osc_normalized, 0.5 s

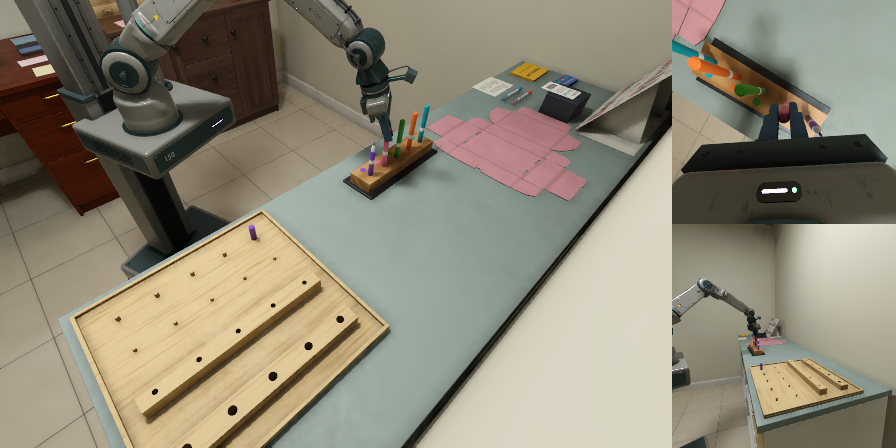R 704 212 142, 33 10 -94, 31 -95 0, 13. Camera 942 -566 657, -30 61 -73, 89 46 2

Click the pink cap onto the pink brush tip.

[0.009, -0.001, 0.041, 0.000, 0.000, 0.000, 1.00]
